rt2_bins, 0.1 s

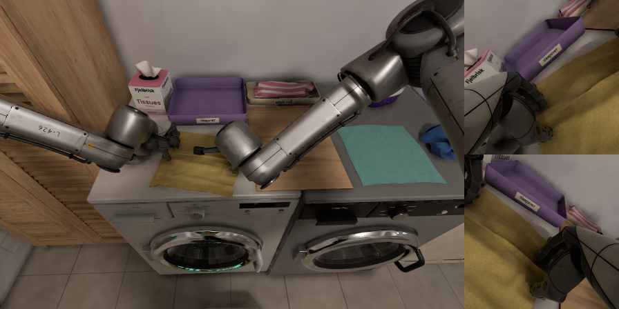R 566 -6 19, 2 0 -100, 99 -12 2, 42, tips 14 22 134, 25 80 135, 7 80 135, -11 80 132. L 610 193 19, 1 -1 -100, -99 13 -2, 37, tips 14 -24 134, 25 -77 135, 6 -79 135, -11 -80 131. Base. Head 0 49. Camera 134 1 548, 66 0 -76, 0 -100 0

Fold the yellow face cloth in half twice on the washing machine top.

0 128 128 127 128 128 128 151 128 128 128 128 128 128 128 128 128 128 128 128 128 128 127 128 128 128 158 128 128 128 128 128 128 128 128 128 128 128 128 128 128 128 128 128
